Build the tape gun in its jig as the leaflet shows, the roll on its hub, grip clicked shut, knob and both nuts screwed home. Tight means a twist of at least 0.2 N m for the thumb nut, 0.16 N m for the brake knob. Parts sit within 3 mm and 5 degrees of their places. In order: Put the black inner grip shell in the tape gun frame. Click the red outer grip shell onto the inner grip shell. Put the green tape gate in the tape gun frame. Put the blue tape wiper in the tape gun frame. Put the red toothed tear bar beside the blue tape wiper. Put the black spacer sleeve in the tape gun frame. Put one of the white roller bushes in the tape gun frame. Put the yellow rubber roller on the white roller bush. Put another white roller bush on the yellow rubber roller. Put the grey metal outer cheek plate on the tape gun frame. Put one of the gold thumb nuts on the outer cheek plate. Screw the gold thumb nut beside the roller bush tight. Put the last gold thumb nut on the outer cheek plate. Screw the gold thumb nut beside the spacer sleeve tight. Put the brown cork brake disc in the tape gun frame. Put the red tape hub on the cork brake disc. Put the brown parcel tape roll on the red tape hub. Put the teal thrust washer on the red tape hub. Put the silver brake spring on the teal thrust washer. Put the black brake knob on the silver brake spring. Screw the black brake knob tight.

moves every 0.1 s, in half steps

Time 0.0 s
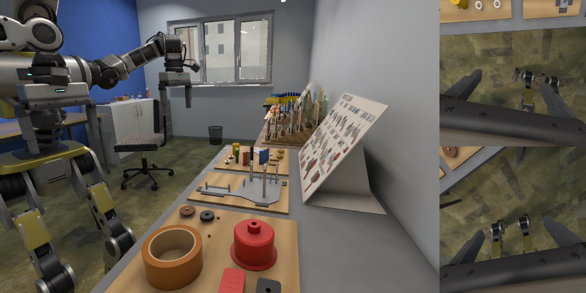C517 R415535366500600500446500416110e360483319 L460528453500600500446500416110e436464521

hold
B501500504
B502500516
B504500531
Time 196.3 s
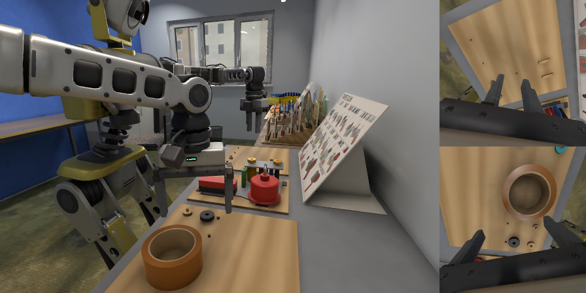C517 R486563339501600500400501494110e430491300 L532554469500600500565500424033e495499530

R442524436
R459516453
R477510470
R488506486
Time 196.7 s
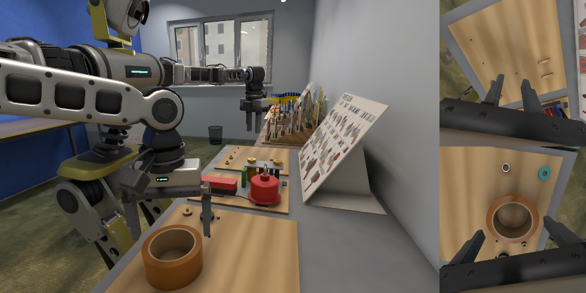C517 R478566330501600500400501493110e416494297 L532554469500600501565500424033e495499530

hold
hold
hold
R503512500
R503522500
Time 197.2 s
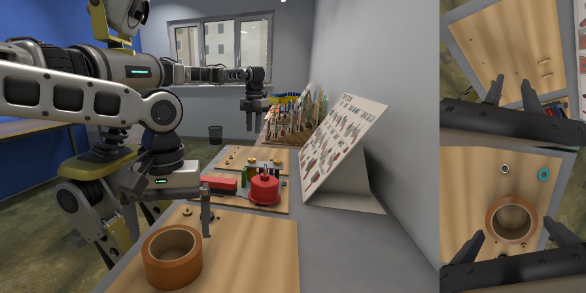C517 R478567330500600500400500494110e416494297 L532554469500600501565500424033e495499530

R502528499
R500528497
R502524499e507500499
R502516499e507498499
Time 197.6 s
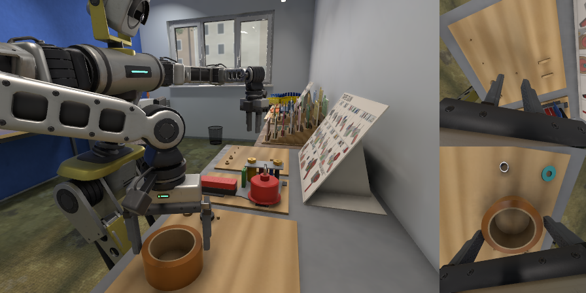C517 R478573329500600500400500494110e418495297 L532554469500600501565500424033e495499530

R500510500e504500499
hold
hold
R500498500500500500460
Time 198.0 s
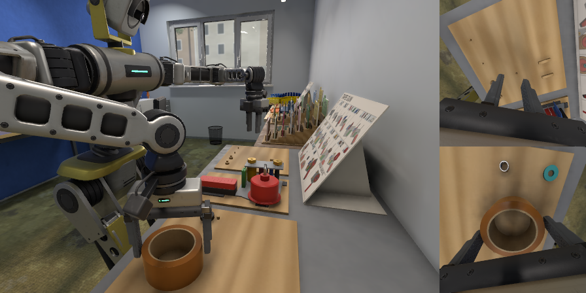C517 R478574329500600500400500494110e418495297 L532554469500600501565500424033e495499530

R500498500500500500460
R500500500500500500460
R500500500500500500490
R500500500500500500490
R500500500500500500490
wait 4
R500486500
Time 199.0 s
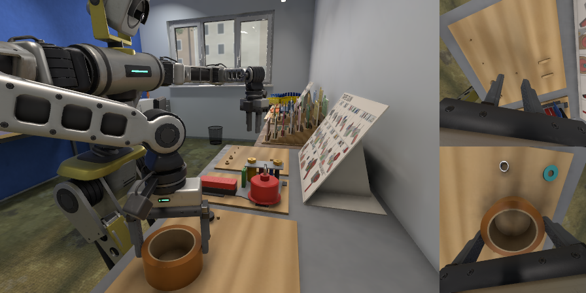C517 R478574329500600500400500494103e418495297 L532554469500600501565500424033e495499530

R503470503
R514454519
R529448536
R546450556
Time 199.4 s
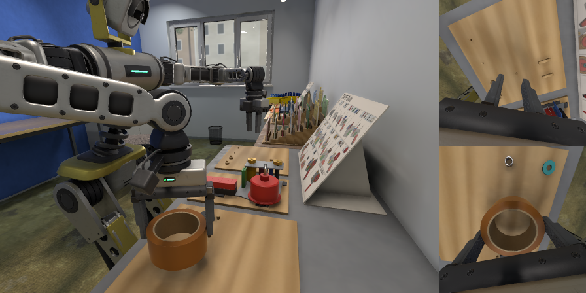C517 R482566333500600500400500494103e421493298 L532554469500600501565500424033e495499530

R559454571e586476523
R568456578e600472535
R574458582e599474544
R574458582e596478552
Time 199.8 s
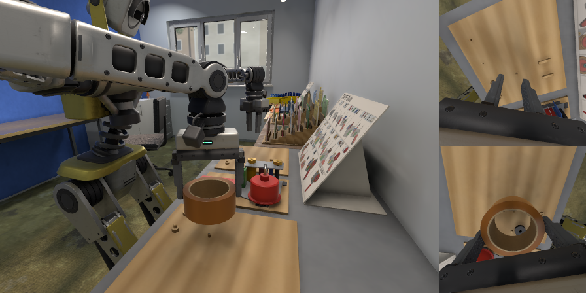C517 R496556350500600500400500494103e442487305 L532554469500600501565501424033e495499530

R572458580e587478557
R571462581e582480564
R571462584e577482571
R572460583e571482576
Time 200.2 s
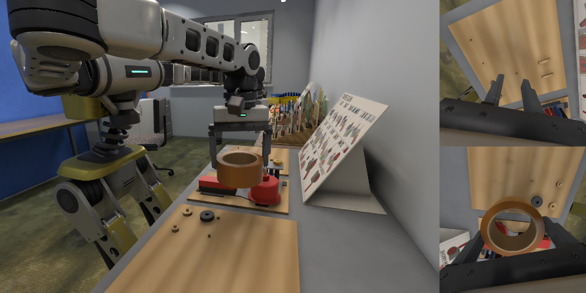C517 R512547368499600500400499494103e461483318 L532554469500600501565501424033e495499530

R570460580
R560474569
R550494554
R533516535
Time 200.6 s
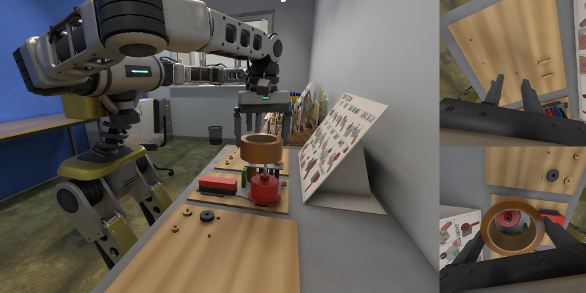C517 R526542383499600500400499494103e473482334 L532554469500600501565500424033e495499530

R520534520
R508544506
R503546500
R500544500
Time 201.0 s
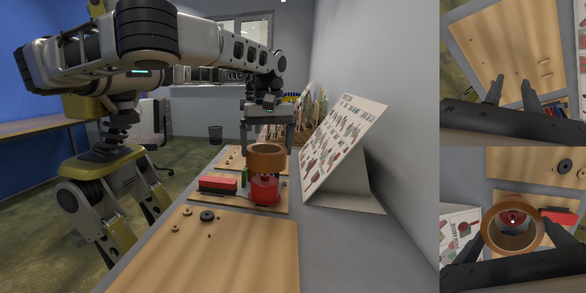C517 R529551385500600500400500494103e476486338 L532554469500600501565500424033e495499530

R500538500
R500528500
R500516500
R498508501
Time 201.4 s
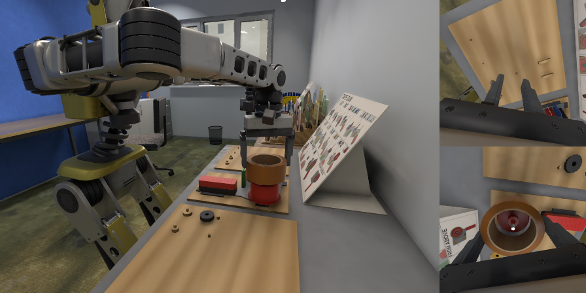C517 R529557385500600500400500494103e476490338 L532554469500600501565500424033e495499530

hold
hold
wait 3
R500496497
hold
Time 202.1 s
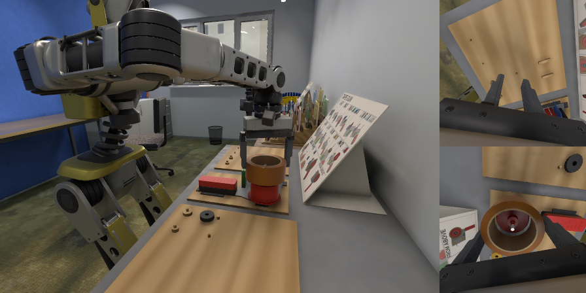C517 R529558385500600500400500494103e476490338 L532554469500600501565500424033e495499530

hold
hold
R498506501
R498510501
R498512501
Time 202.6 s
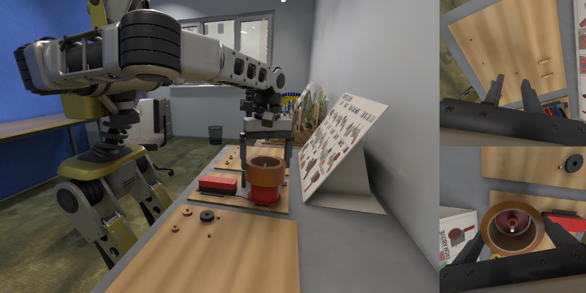C517 R529559385500600500400500494103e476490338 L532554469500600501565500424033e495499530

R501510502
R500510500
R502510499
R500510497
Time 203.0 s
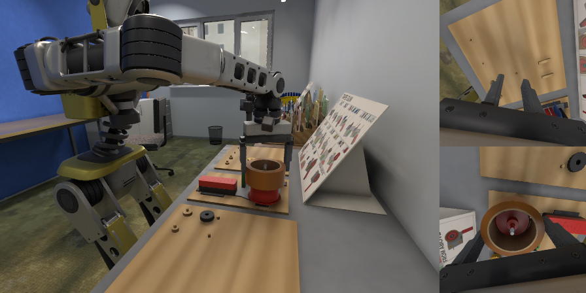C517 R529561385500600500400500494103e477492338 L532554469500600501565500424033e495499530

R500510500
hold
R500500500
hold
hold
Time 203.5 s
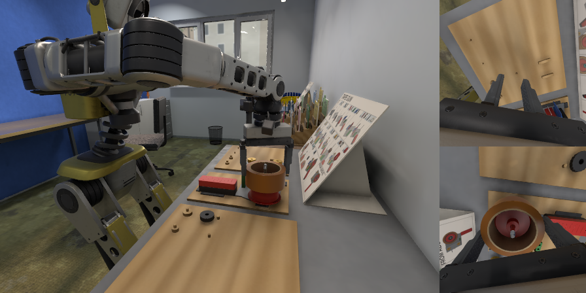C517 R529563385500600500400500494103e477492338 L532554469500600501565500424033e495499530

R500510500
R498524501
R498534501
R500536500
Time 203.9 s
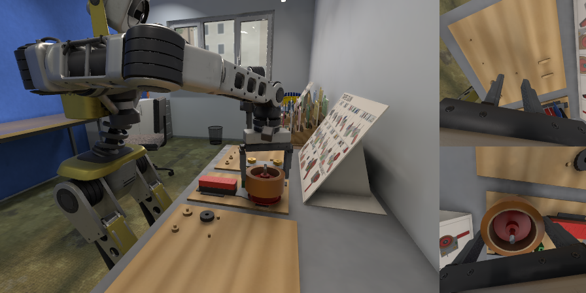C517 R529567385500600500400500494103e477495338 L532554469500600501565500424033e495499530

R500528500
R500518500
R501508502
hold
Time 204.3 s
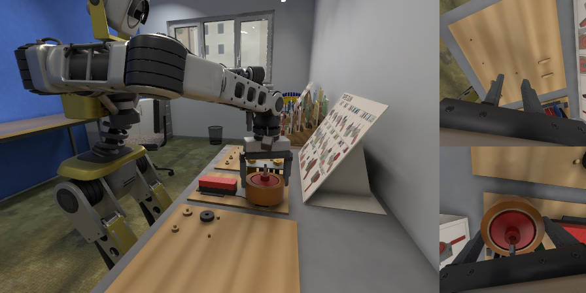C517 R529572385500600500400500494103e477497339 L532554469500600501565500424033e495499530

hold
R498504501500500500514
hold
R500502500
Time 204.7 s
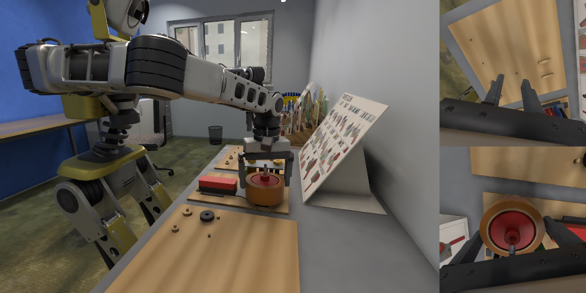C517 R529572386500600500400500494110e477498339 L532554469500600501565500424033e495499530

hold
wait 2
R500488500
R500472500
R500452500
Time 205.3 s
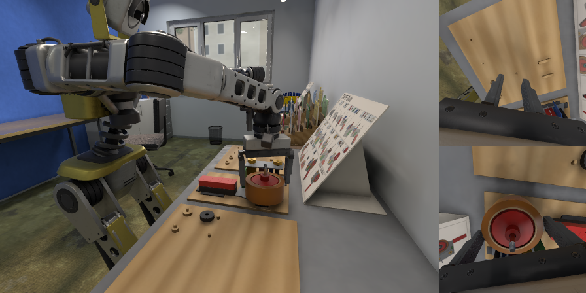C517 R529569386500600500400500494110e477496339 L532554469500600501565500424033e495499530

R500438500
R502430499
R496432495500500500460e493460492
R479448479500500500460e482462473
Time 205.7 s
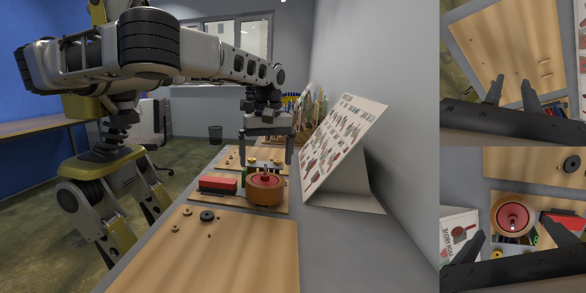C517 R529555385500600500400500494093e476488337 L532554469500600501565500424033e495499530

R462468459500500500460
R445492439498500501468
R434510427
R429518421501500502500
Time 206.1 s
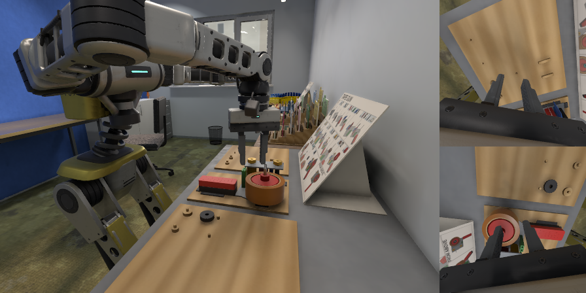C517 R517552373500600499400500494038e466485324 L532554469500600500565500424033e495499530

R430520420
R426520418
R425520417
R428520420
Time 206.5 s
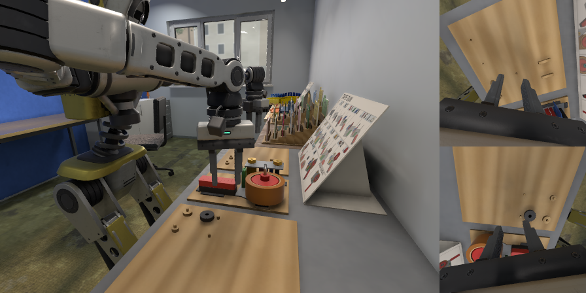C517 R501556355501600500400501494038e448487308 L532554469500600500565500424033e495499530

R429520421e410508454
R429520421
R429522421
R426524421
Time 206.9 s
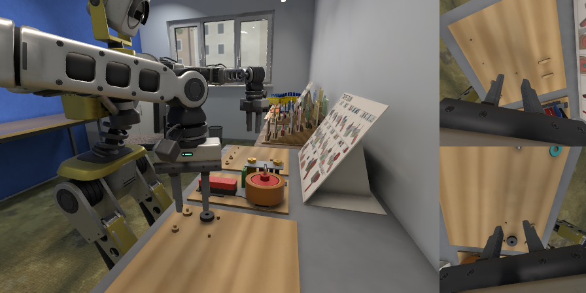C517 R484561338500600500400500494038e426490299 L532554469500600500565500424033e495499530

R428524420
R428522420
R430520420
R436518426
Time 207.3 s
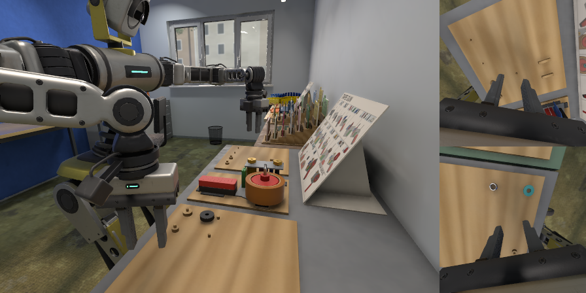C517 R468565321500600500400500493038e402495297 L532554469500600500565500424033e495499530

R446516435
R463512455
R479506473
R489502488
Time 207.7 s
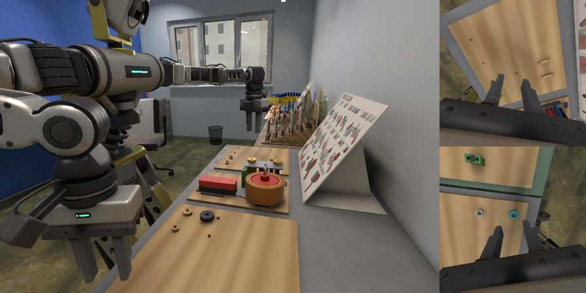C517 R459568311500600500400500493038e390497300 L532554469500600501565500424033e495499530

hold
hold
hold
hold
R499510498
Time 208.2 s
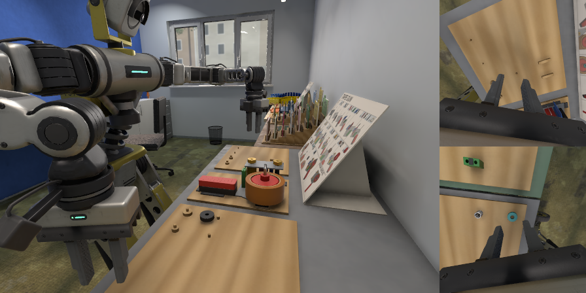C517 R459568310500600500400500494038e389497300 L532554469500600501565500424033e495499530

R499522498
R500540500
R501550502
R501546502
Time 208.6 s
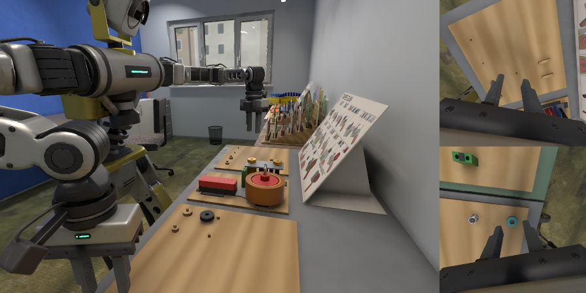C517 R459576310500600500400500494038e392497299 L532554469500600501565500424033e495499530

R500534500
R500522500
R500514500
hold
